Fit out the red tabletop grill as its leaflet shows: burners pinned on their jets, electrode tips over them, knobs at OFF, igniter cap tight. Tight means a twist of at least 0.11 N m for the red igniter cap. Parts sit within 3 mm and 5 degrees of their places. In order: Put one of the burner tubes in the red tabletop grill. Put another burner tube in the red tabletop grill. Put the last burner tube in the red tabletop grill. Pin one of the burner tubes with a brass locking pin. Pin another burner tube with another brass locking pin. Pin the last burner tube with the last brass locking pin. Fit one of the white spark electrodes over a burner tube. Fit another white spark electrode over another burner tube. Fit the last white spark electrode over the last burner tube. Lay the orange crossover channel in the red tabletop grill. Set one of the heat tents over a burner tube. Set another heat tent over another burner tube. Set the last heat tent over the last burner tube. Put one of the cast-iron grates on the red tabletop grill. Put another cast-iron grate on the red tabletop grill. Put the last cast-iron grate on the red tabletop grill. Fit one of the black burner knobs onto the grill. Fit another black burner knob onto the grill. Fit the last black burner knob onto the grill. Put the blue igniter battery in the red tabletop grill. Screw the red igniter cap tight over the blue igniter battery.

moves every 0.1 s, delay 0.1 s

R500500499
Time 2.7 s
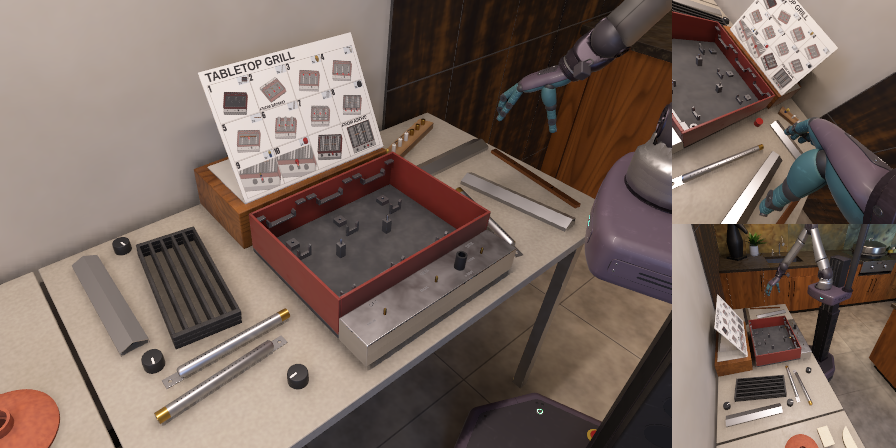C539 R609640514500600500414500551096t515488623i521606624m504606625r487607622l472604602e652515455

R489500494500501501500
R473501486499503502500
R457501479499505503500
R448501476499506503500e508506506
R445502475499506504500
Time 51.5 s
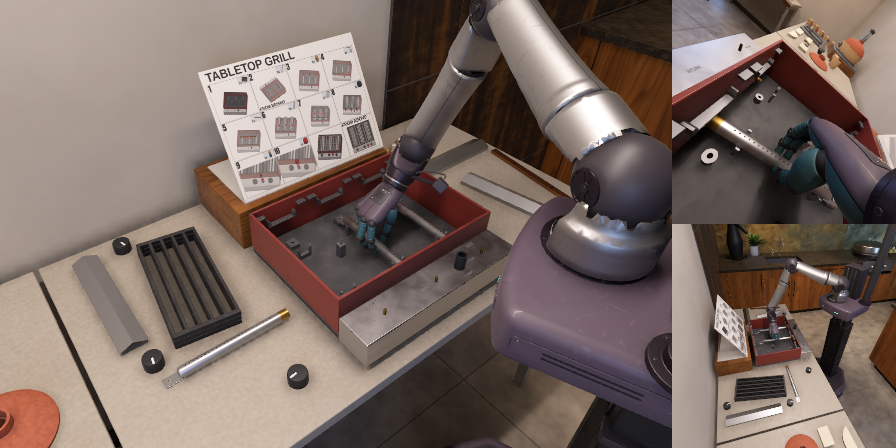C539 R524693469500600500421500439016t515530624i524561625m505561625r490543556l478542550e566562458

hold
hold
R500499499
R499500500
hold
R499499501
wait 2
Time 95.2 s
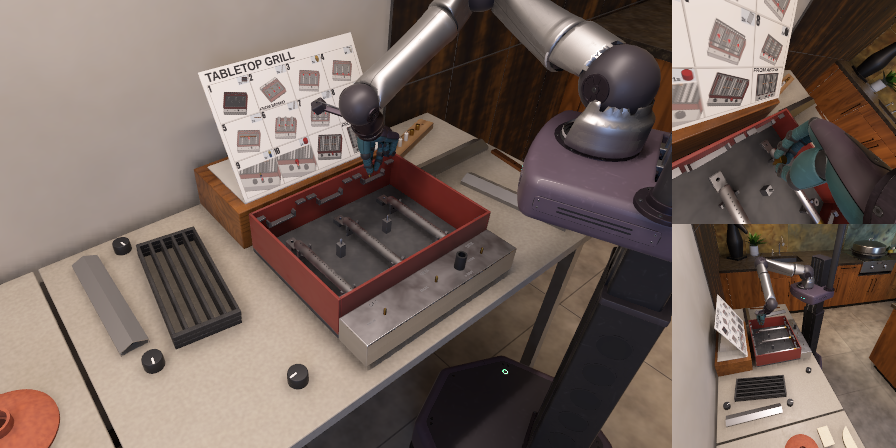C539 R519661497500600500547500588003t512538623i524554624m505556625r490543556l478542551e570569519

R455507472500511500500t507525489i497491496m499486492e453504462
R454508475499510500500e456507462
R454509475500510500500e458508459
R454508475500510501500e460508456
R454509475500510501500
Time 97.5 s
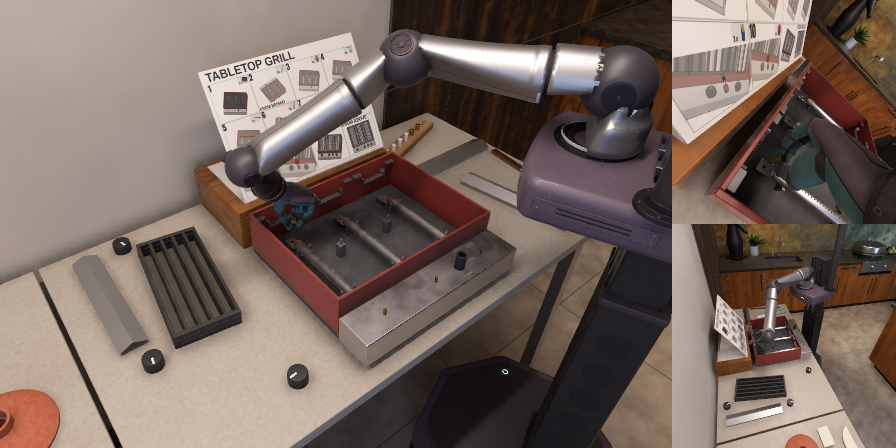C539 R477683475500600500573500568004t515538623i524556624m506556625r490543556l478542551e532589477

hold
Rt500516494i498492497m499491495
hold
hold
R500503500501500499500
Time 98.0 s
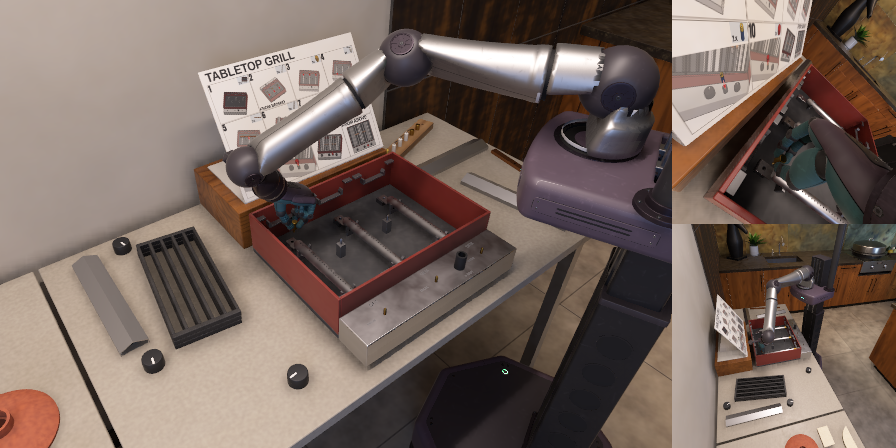C539 R477683475500600500573500568003t514538623i524556624m505555625r490543556l478542551e532589477

R498507499501500498500
R497510499502500497500
R497511500502501497500
R498510500502501497500
R499508500
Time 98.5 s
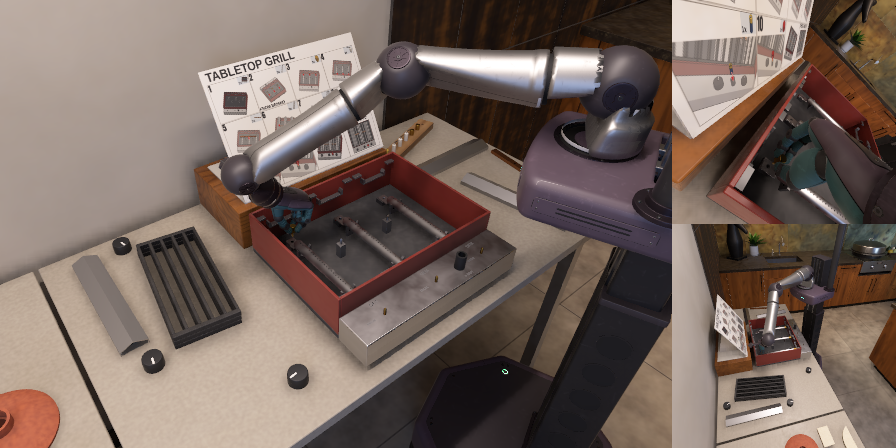C539 R476687475504600502574496568003t514538623i524556624m505555625r490543556l478542551e531594472

R499505500501500499500t499515494
hold
hold
hold
Rt504517494
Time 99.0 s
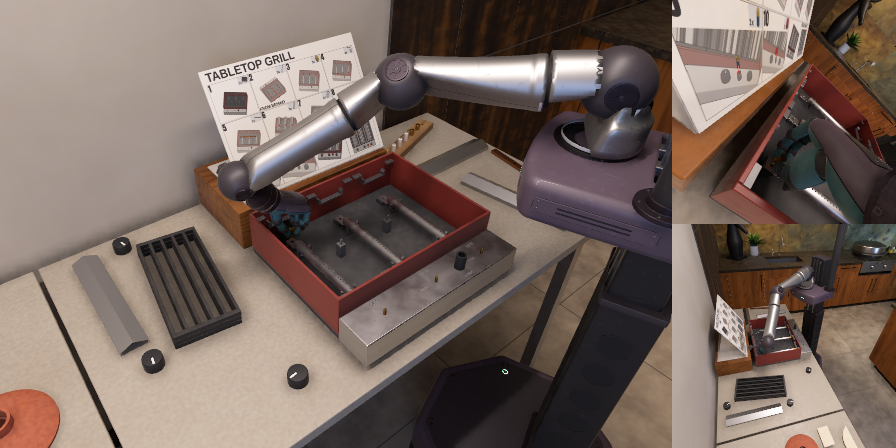C539 R476688475505600503574494568003t513538623i524556624m505556625r490543556l478542551e530596469

hold
hold
R501500500
R500501500
R501502500
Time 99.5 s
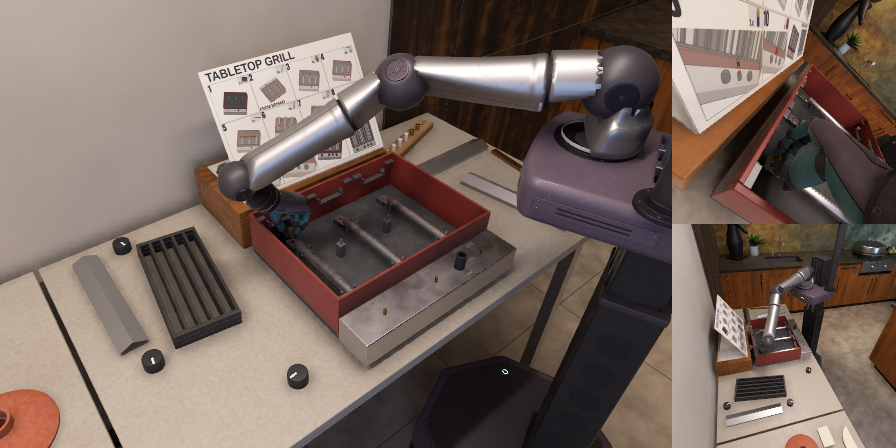C539 R476689475505600503574494567003t515538623i525557625m505555625r490543556l478542551e530596469

R501503500t501516494i497491497m500492496
R501503500
R501503500
R501503501
R502503501t501517493i498489496m500491496
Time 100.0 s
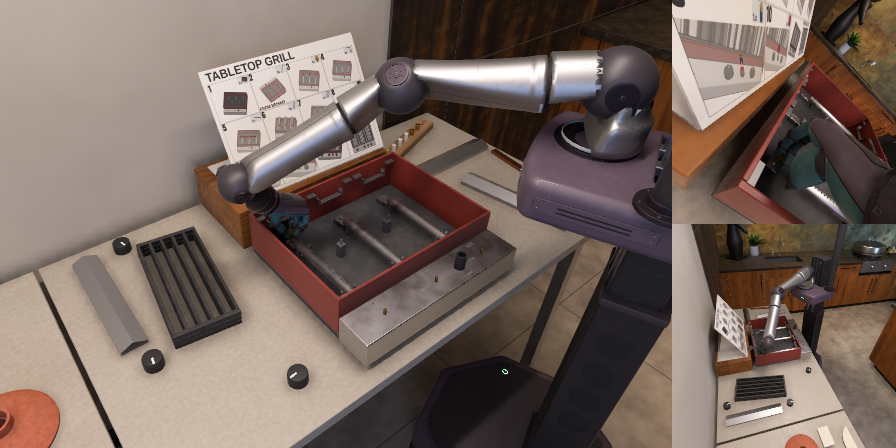C539 R475690475505600503574494567003t515539623i524557625m505555625r490543556l478542551e530598468

R502504501t502520491i497488495m500490495
R502505500t502522490i497487495m500489495
Rt502523490m500488494
hold
Ri497486494
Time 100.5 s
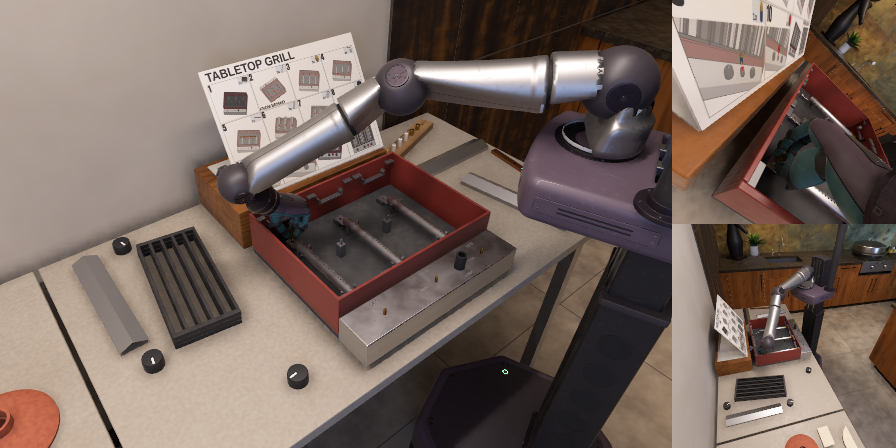C539 R475690475505600503574494567002t514540623i524557625m505555625r490543556l478542551e530598468

hold
hold
R502503500t504523490i496488495
R502501499e501504501
R503500499
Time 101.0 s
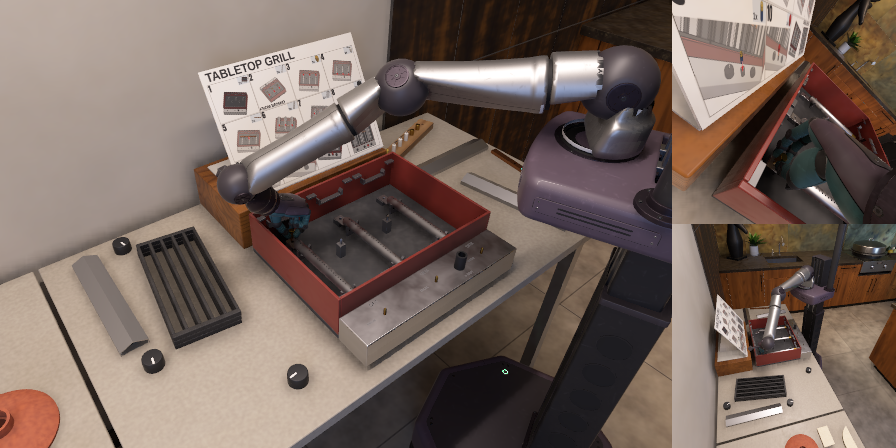C539 R475690475505600503574494567001t514540623i525557625m505555625r490543556l478542551e530599468

R503499499
R503499500
hold
Rt503519491i496488495m500489494
Rt502514495i497490497m501491496
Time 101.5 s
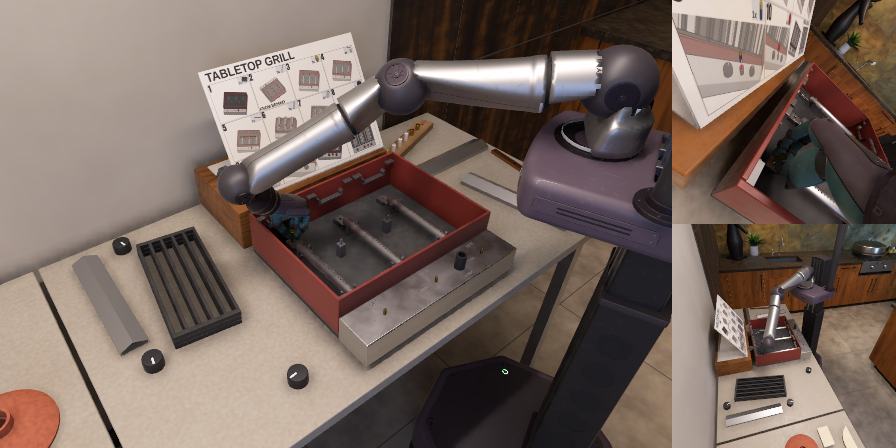C539 R476690475505600503574494568001t515541623i525557625m505555625r490543556l478542551e530598469

hold
Ri497490496
Rt501514494
hold
hold
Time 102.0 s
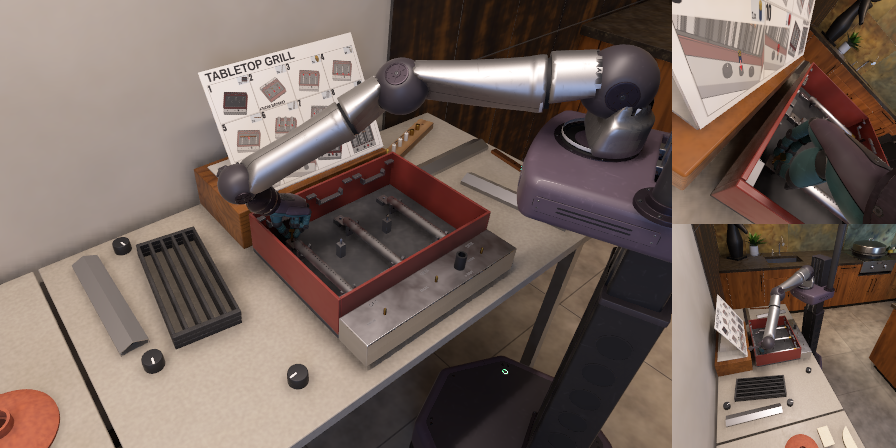C539 R476690475505600503574494568002t517540623i525559626m506555625r490543556l478542551e531598469

R502501501
R502502500t498515494i497488496m499494496
R502504500
R501504500
hold
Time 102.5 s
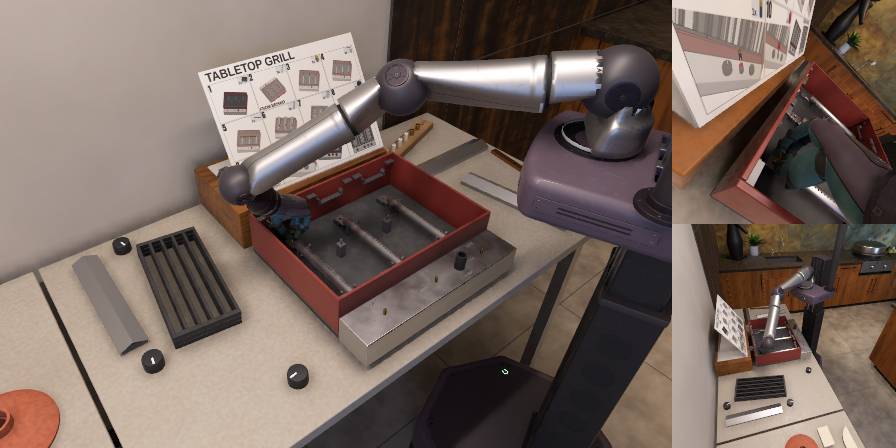C539 R476691475505600503574494567002t516540623i525559626m505554624r490543556l478542551e531599469

Rt499516494m500493497
R501501500t500518492i496487495m500491496
Rt500520491i496486494m500490495
Rt501521490i496485494m501489494
Rt501522490i497483493m501488494
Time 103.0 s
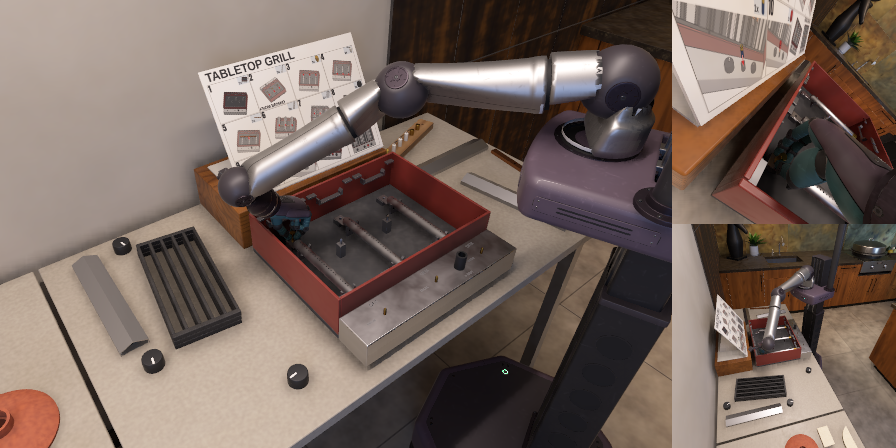C539 R476692475505600503574494567001t515541623i524559626m505555625r490543556l478542551e530600468

hold
hold
hold
R500501501t499522490i494485494
R500502502
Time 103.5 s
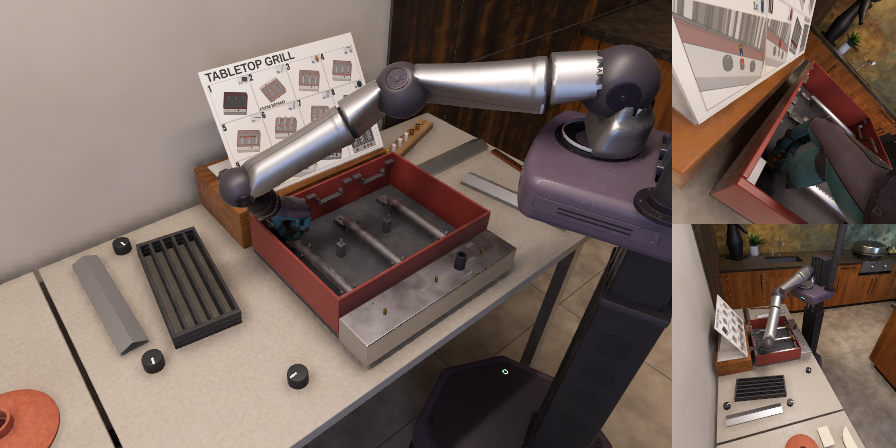C539 R476692474505600503574494567001t516541623i527558626m507555625r490543556l478542551e531600468

R500503502
R500504502
R500505501
R500506501
hold
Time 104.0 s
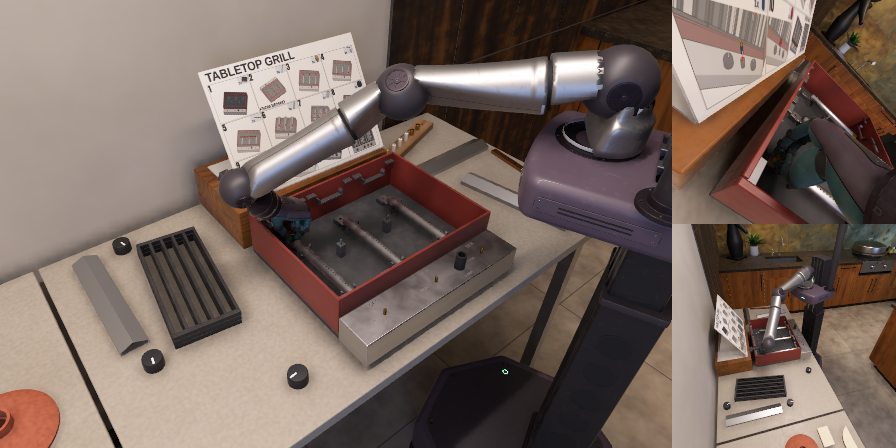C539 R476692474506600503574494567001t516541623i526559626m507554624r490543556l478542551e530601467

R500506501
hold
Ri495483493m499490495
hold
hold
